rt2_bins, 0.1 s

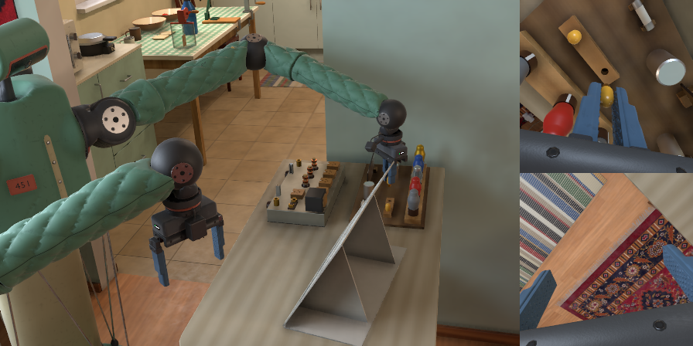R 797 68 330, 0 0 -100, 0 100 0, 110. L 536 915 103, -1 0 -100, -97 24 1, 13. Base. Camera 1647 -378 972, -73 53 -44, 62 78 -8

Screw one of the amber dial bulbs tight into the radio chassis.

0 128 128 128 128 128 128 0 117 119 131 128 126 136 235 128 128 128
